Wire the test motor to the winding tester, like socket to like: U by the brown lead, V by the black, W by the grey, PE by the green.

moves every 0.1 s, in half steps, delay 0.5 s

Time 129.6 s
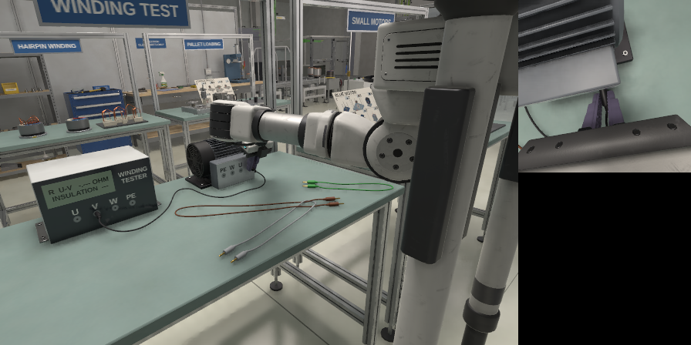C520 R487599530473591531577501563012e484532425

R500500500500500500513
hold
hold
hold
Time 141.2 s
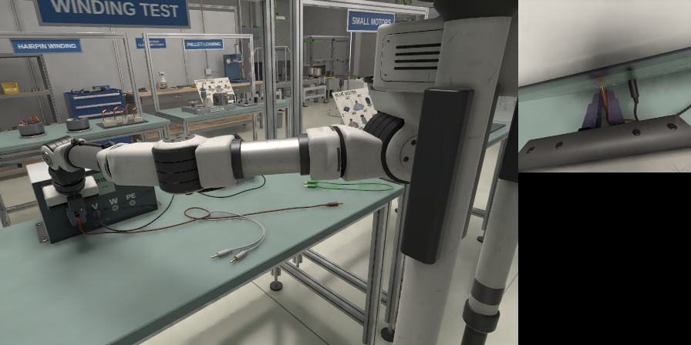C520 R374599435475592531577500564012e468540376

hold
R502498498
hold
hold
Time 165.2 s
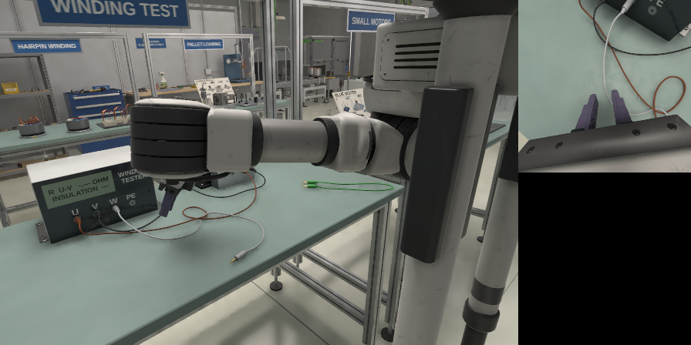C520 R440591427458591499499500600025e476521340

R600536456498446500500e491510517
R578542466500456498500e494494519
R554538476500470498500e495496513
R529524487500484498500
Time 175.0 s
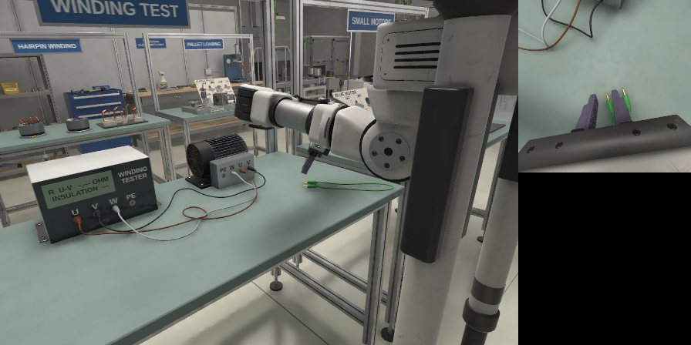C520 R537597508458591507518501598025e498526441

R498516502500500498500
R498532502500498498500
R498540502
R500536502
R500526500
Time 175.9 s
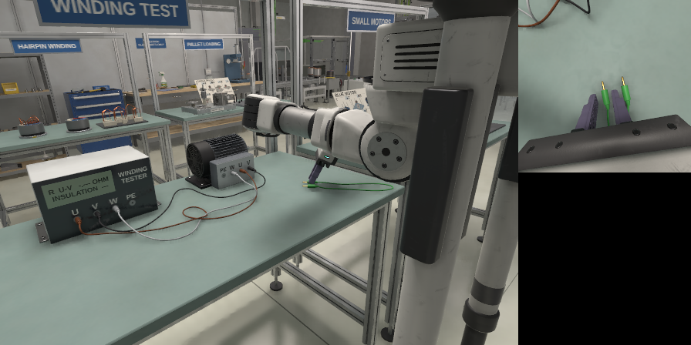C520 R541606508459591505513501599025e502533445

hold
hold
hold
hold
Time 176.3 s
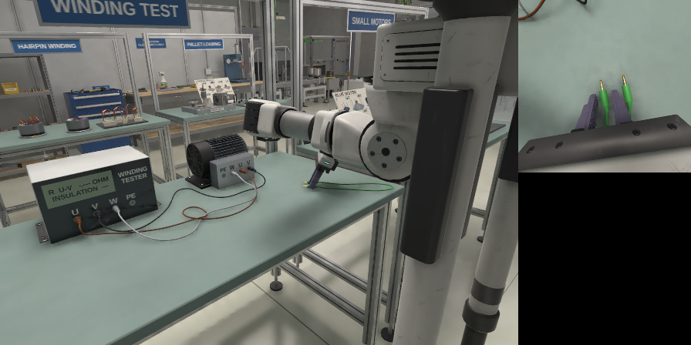C520 R541610508459591505513501599025e502535445

hold
hold
hold
R498474500e498478498
R490448500500504500500e490460490
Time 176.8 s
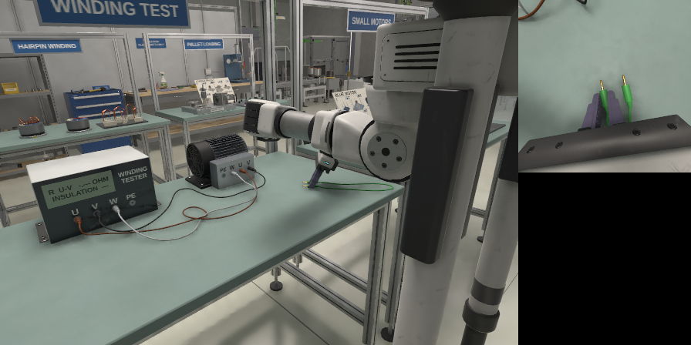C520 R541610508459591505513501599012e502535445

R468426498500510500500
R443422497500518500500
R418442492500526500500
R405466488500534500500e435470424
R399488485500538500500e435478416
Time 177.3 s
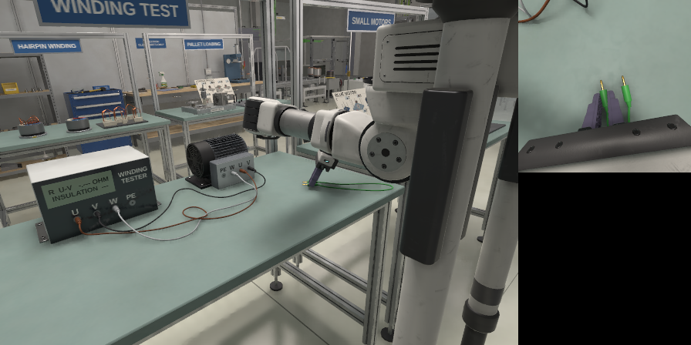C520 R540607508459591505513500599012e502534445

R399496483500538500500e439486413
R399502483500538500500e444496410
R399502483500538500500e450498409
R398502482500538500500e457498408
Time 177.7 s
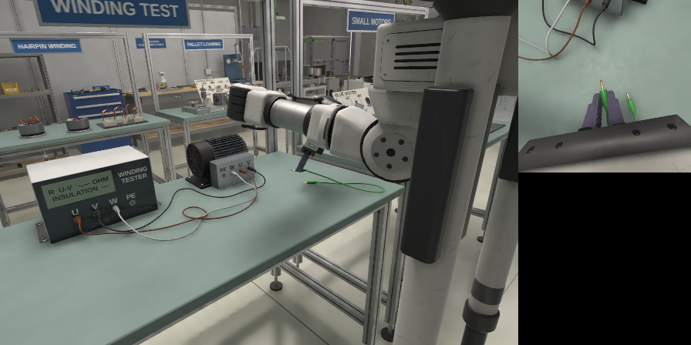C520 R527593507460591511528500596012e494525436

R399502483500538500500
R398510490500534500500
R398518501500528500500
R409528515500518500500e490520476
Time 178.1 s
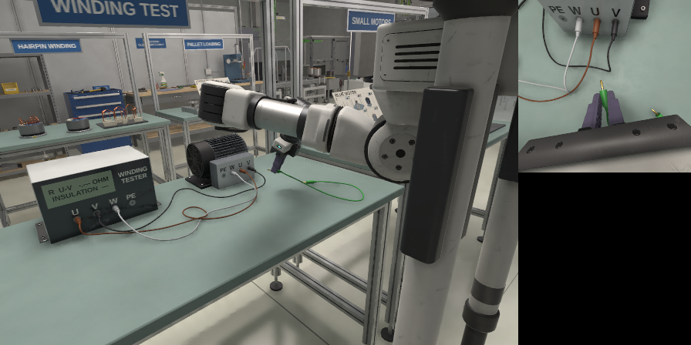C520 R506593503465591522554500584012e481522418

R426532526
R447524533
R464512530
R482502519
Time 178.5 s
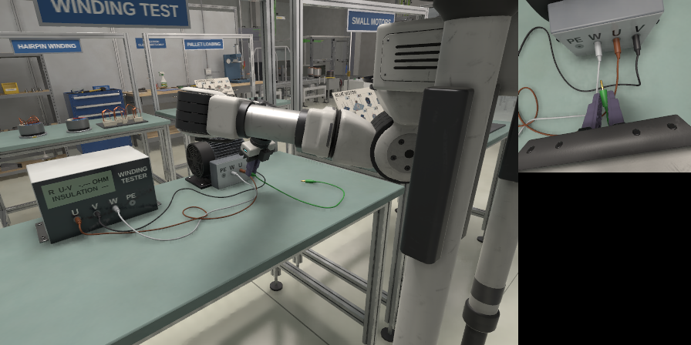C520 R485594500472591530573500568012e473523401

R495500507
hold
hold
R498500502
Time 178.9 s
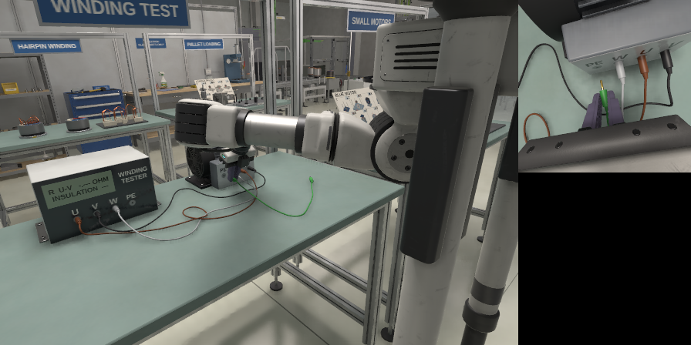C520 R471599505474591532577500564012e472528399

R495498503500502500500
R495498505
R495498507
R492500511
R491500513
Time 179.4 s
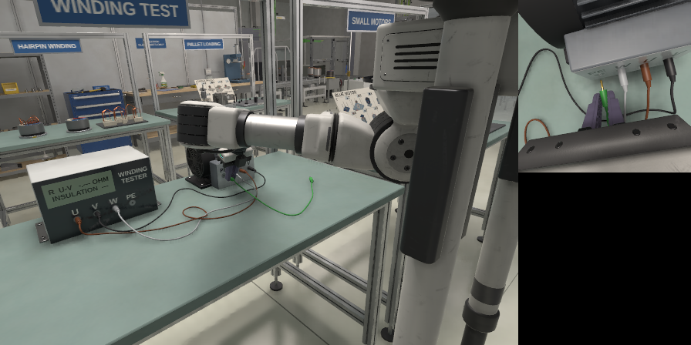C520 R469599507474591532577500564012e473529401

R489500516
R486498518
R486500518e505498515
R486500518e505498515
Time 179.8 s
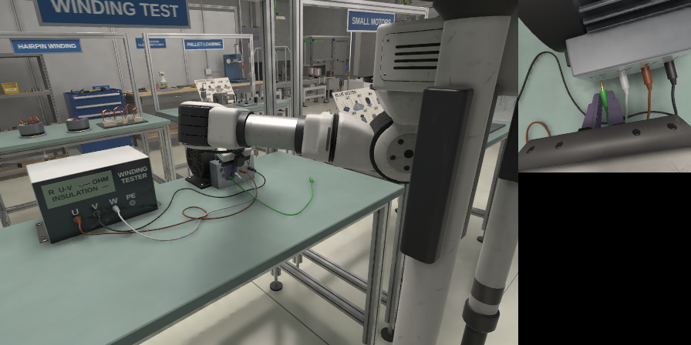C520 R468599508474591532577500563012e473529402

R489500516502500502500e505498515
R489502516
hold
R494500509
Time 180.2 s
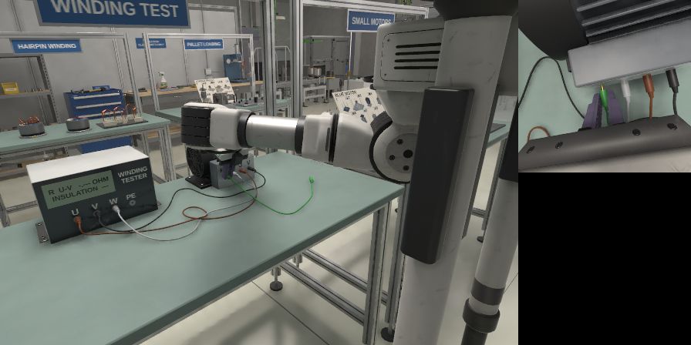C520 R466599511474591532577500563012e473530404

R497500504
R502500498
hold
R502500498
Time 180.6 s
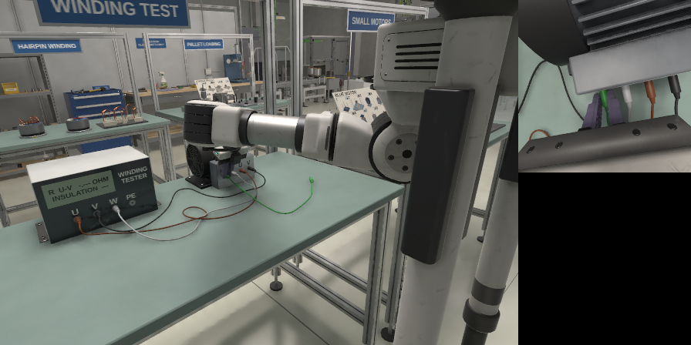C520 R465599512474592531577501564012e474530406

hold
hold
R502500498500500500513
R502500500
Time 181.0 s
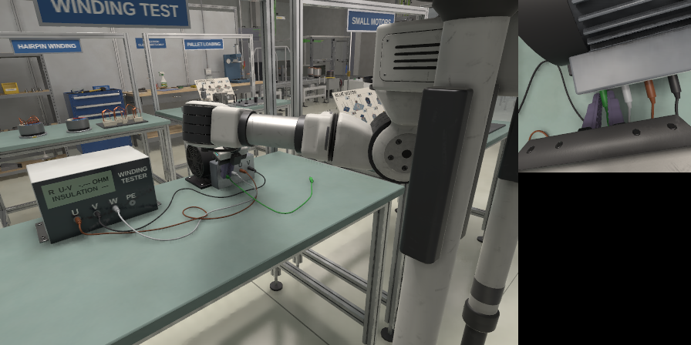C520 R465599512473591532577500563012e474530406

hold
hold
hold
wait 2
R508474489
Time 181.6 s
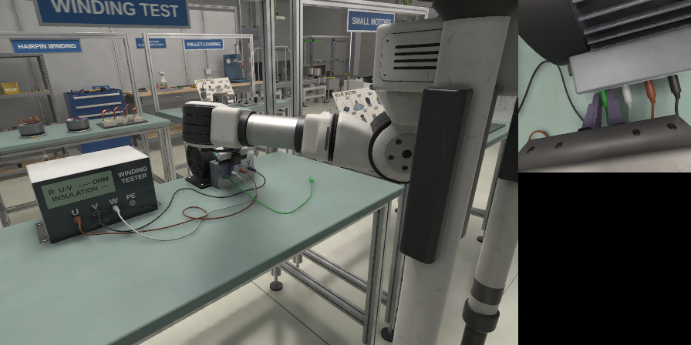C520 R465599512473591532577500563016e474530405

R523450484500502500500
R557450491500512500500e500466490
R591470503500522500500e505476507
R611488513500526500500e508488520
R617500518500528500500e511496529
R616506520500530498500e514502535
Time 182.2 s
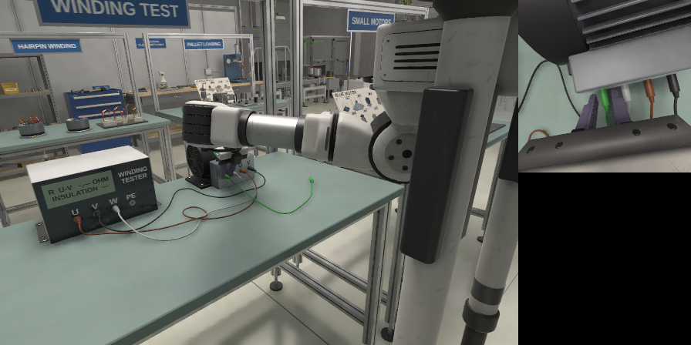C520 R465598511473591532577500563025e474529405

R616506522500532498500e515504538
R618506523498530500500e518504542
R618504521500530500500e523504549
R618506521500530500500e525506550
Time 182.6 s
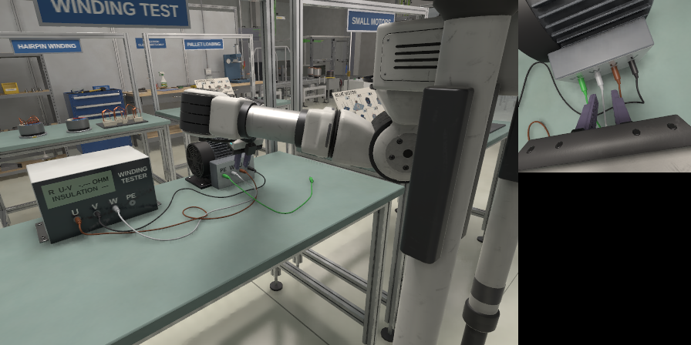C520 R482590512477591535585500553025e474524405

R616508520500530500500e529508552
R612522520500528500500e532514555
R604536518500526498500e533524553
R583542514500520498500e527526542
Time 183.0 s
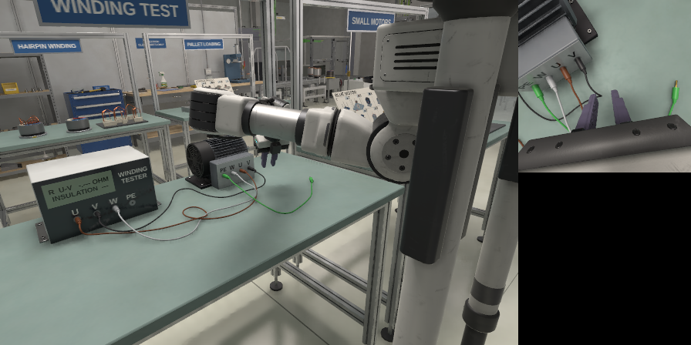C520 R506591516486591539594500533025e478524413

R557538509500514500500
R530524504
hold
hold
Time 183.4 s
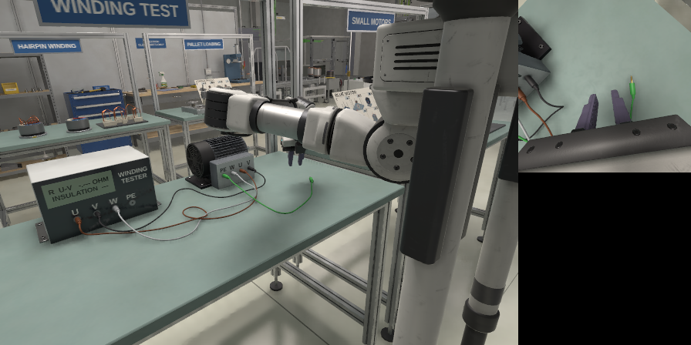C520 R530593521494591541599501513025e484526424

hold
hold
R497516504
R497532506
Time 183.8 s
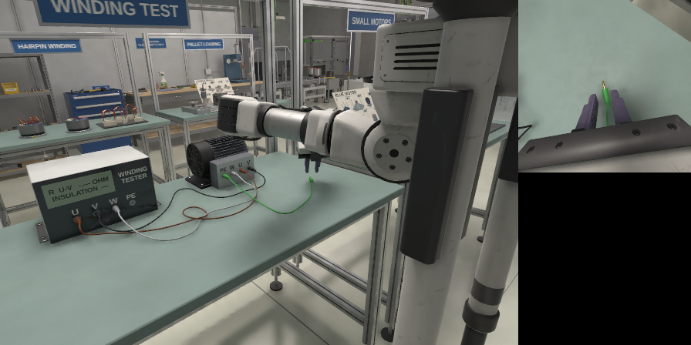C520 R544601523499591541600500502025e488530431

R497538504
R500534502
R500526500
R500518500
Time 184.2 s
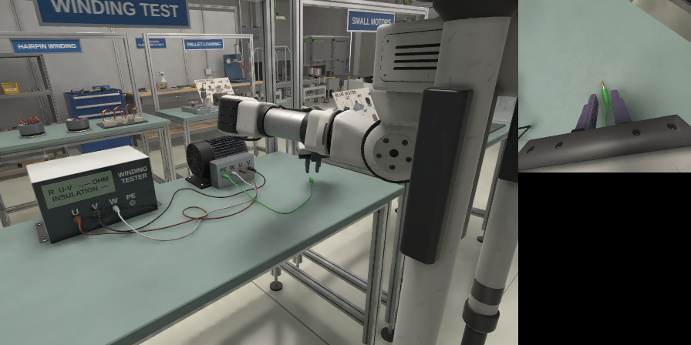C520 R544601523499591541600500502025e488530431

R500508500
Re500494502
hold
R500500500500500500475
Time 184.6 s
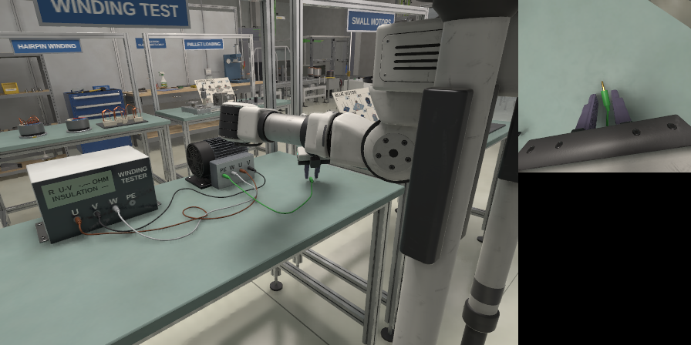C520 R543608524499591541600500502025e489535431

hold
R500500500
hold
hold
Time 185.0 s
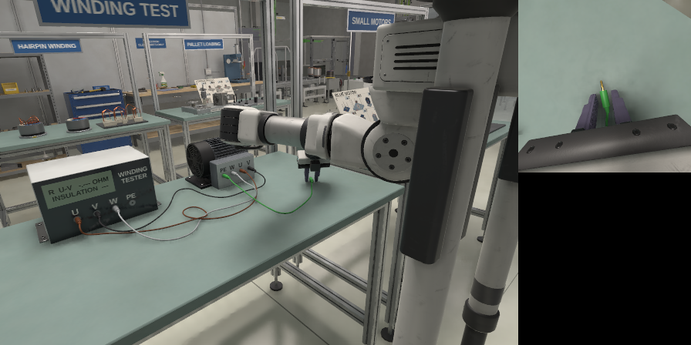C520 R543610524499591541600500502025e489536432

hold
hold
hold
R496472497500498500500
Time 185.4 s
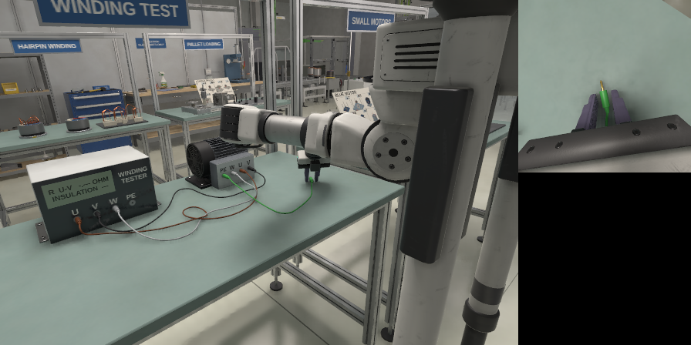C520 R543610524499591541600500502025e489535432

R489444494500496500500
R466422485500492498500e479452470
R442422473500488500500
R420442462500486500500
R405470453500484500500e457480427
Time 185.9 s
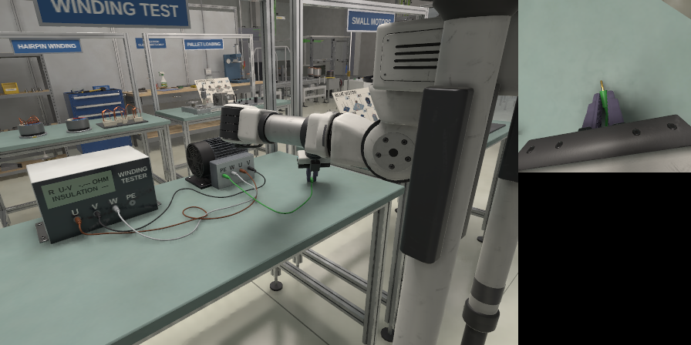C520 R543610524499591541600500502011e489535432

R395490451500484500500e457488418
R393498451500486500500e463492419
R394502449498486500500e467496418
R394502449498486500500e472498421
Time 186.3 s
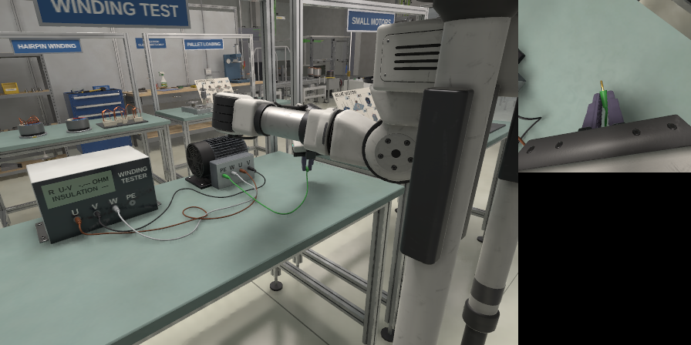C520 R537596521497591542600500508011e485527426

R396502449500486500500e476500422
R395500451500486500500e480500423
R394502449500484500500e485500428
R394502449500484500500e489498429
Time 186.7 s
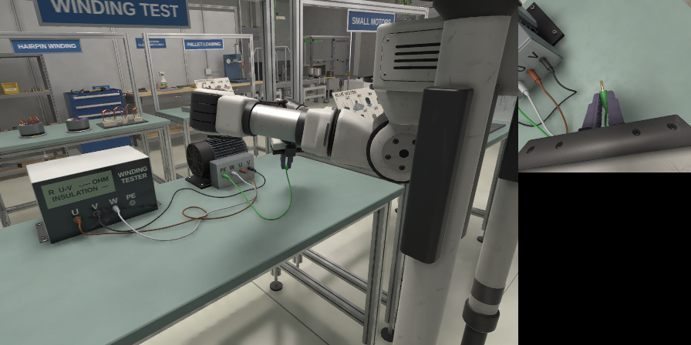C520 R516592510493591542598500518011e476524410

R394500449500486502500e493500433
R394500449498486502500e495502440
R396500449498486500500e497504442
R395502451500486500500e498506445
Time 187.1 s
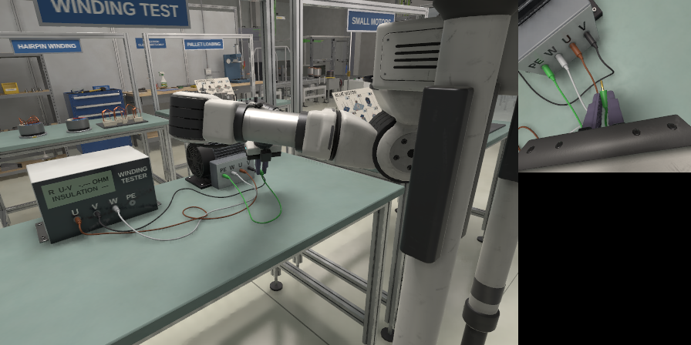C520 R494592500489591540596499528011e471524393

R393502451500486500500e501502453
R396502449500484500500
R396500449500484502500
R396500449500486502500e502506468
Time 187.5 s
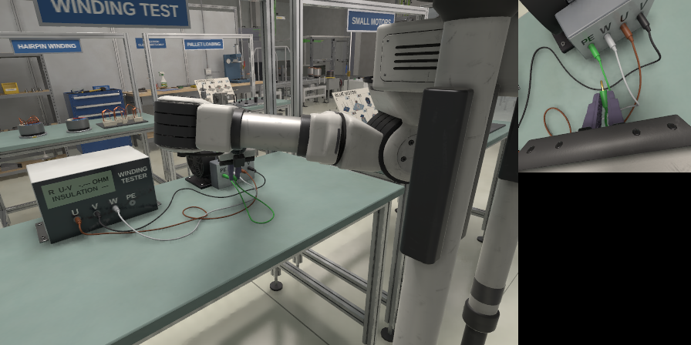C520 R472592489484591539592500538011e469524379

R394500449500486500500e501508476
R394500449500486500500e502508480
R396502447500486500500e501514484
R400508446500486502500e500518488
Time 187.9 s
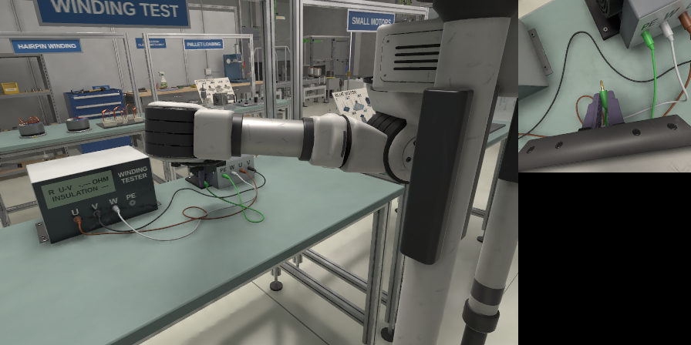C520 R450593478481591537588499548011e469525368

R413518442500488502500e501516484
R432532442500492502500e502520480
R452530466500496500500e498520491
R466522496500498500500
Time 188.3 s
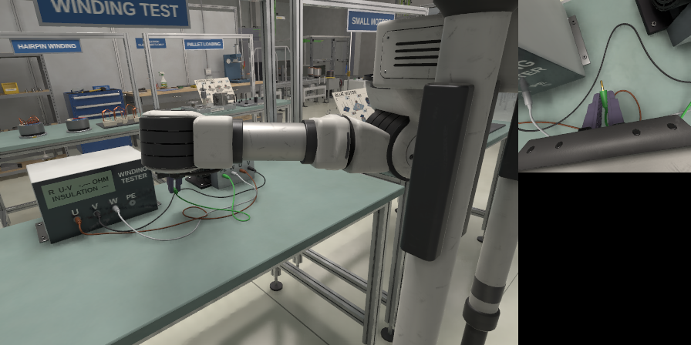C520 R428593467477591534582499557011e469527363

R482510509
hold
hold
hold
